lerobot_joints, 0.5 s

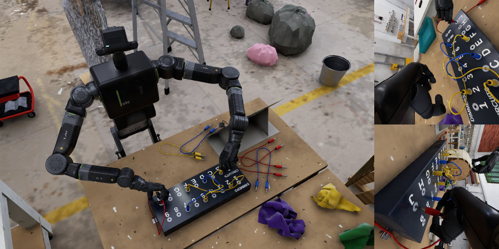R joints 54 42 -78 100 39 -24 -34, 533 -76 107, 75 3 -66, -1 100 4, 3, tips 17 34 106, 18 58 108, 7 46 63, -10 43 56, -22 41 51. L joints 77 55 -78 85 99 -49 -61, 577 268 219, 41 10 -91, -25 97 0, 17, tips 17 -24 107, 17 -69 108, 6 -43 74, -10 -41 66, -22 -39 59. Torso joints 382. Base. Camera 1092 -207 1365, -57 28 -77, 47 88 -3
{"right_j1.pos": 53.8, "right_j2.pos": 42.0, "right_j3.pos": -77.9, "right_j4.pos": 100.0, "right_j5.pos": 38.8, "right_j6.pos": -24.5, "right_j7.pos": -33.8, "right_grip.pos": 3, "right_thumb_x.pos": 16.9, "right_thumb_y.pos": 33.5, "right_thumb_z.pos": 106.1, "right_index_x.pos": 18.4, "right_index_y.pos": 57.5, "right_index_z.pos": 107.6, "right_middle_x.pos": 6.5, "right_middle_y.pos": 45.5, "right_middle_z.pos": 62.9, "right_ring_x.pos": -10.1, "right_ring_y.pos": 42.8, "right_ring_z.pos": 55.8, "right_little_x.pos": -21.8, "right_little_y.pos": 41.5, "right_little_z.pos": 51.1, "left_j1.pos": 77.5, "left_j2.pos": 55.4, "left_j3.pos": -78.4, "left_j4.pos": 85.2, "left_j5.pos": 98.5, "left_j6.pos": -49.2, "left_j7.pos": -60.7, "left_grip.pos": 18, "left_thumb_x.pos": 17.1, "left_thumb_y.pos": -24.3, "left_thumb_z.pos": 106.5, "left_index_x.pos": 17.0, "left_index_y.pos": -69.2, "left_index_z.pos": 107.6, "left_middle_x.pos": 6.4, "left_middle_y.pos": -43.5, "left_middle_z.pos": 74.1, "left_ring_x.pos": -9.7, "left_ring_y.pos": -40.6, "left_ring_z.pos": 65.7, "left_little_x.pos": -21.7, "left_little_y.pos": -39.3, "left_little_z.pos": 59.1, "t1.pos": 382.1, "forward.pos": 0.0, "left.pos": 0.0, "turn_left.pos": 0.0}

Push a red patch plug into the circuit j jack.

{"right_j1.pos": 52.6, "right_j2.pos": 42.5, "right_j3.pos": -77.1, "right_j4.pos": 101.3, "right_j5.pos": 37.4, "right_j6.pos": -25.1, "right_j7.pos": -33.0, "right_grip.pos": 0, "right_thumb_x.pos": 17.9, "right_thumb_y.pos": 43.5, "right_thumb_z.pos": 101.2, "right_index_x.pos": 20.4, "right_index_y.pos": 45.6, "right_index_z.pos": 100.7, "right_middle_x.pos": 6.5, "right_middle_y.pos": 45.5, "right_middle_z.pos": 61.9, "right_ring_x.pos": -10.1, "right_ring_y.pos": 43.8, "right_ring_z.pos": 54.8, "right_little_x.pos": -21.8, "right_little_y.pos": 42.5, "right_little_z.pos": 50.1, "left_j1.pos": 77.5, "left_j2.pos": 55.4, "left_j3.pos": -78.4, "left_j4.pos": 85.2, "left_j5.pos": 98.5, "left_j6.pos": -49.2, "left_j7.pos": -60.7, "left_grip.pos": 18, "left_thumb_x.pos": 17.0, "left_thumb_y.pos": -23.8, "left_thumb_z.pos": 106.5, "left_index_x.pos": 17.5, "left_index_y.pos": -69.5, "left_index_z.pos": 107.4, "left_middle_x.pos": 6.5, "left_middle_y.pos": -43.1, "left_middle_z.pos": 74.5, "left_ring_x.pos": -9.7, "left_ring_y.pos": -40.8, "left_ring_z.pos": 65.3, "left_little_x.pos": -21.5, "left_little_y.pos": -39.3, "left_little_z.pos": 59.3, "t1.pos": 382.1, "forward.pos": 0.1, "left.pos": 0.0, "turn_left.pos": 0.0}
